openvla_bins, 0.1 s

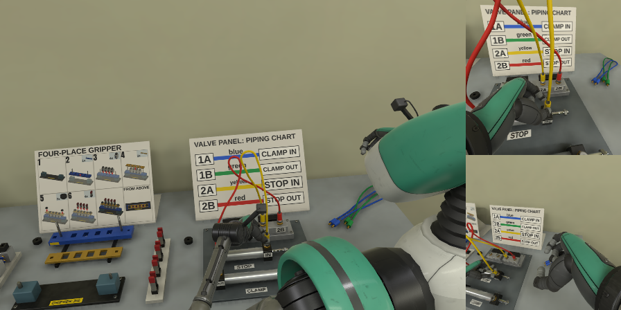R 355 12 991, -56 73 39, 2 -46 89, 19, tips 17 23 106, 17 71 107, 6 43 74, -10 40 66, -21 39 59. L 95 251 1099, 63 59 51, 24 47 -85, 1, tips 17 -36 124, 18 -60 125, 7 -45 62, -10 -43 56, -22 -41 51. Base. Camera 1673, -6 -89 -45

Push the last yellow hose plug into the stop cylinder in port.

128 128 128 128 128 128 50 128 128 128 128 128 128 128 128 128 128 128 128 128 128 128 128 130 129 128 128 128 0 128 128 128 128 128 128 128 128 128 128 128 128 128 128 128 128 128 128
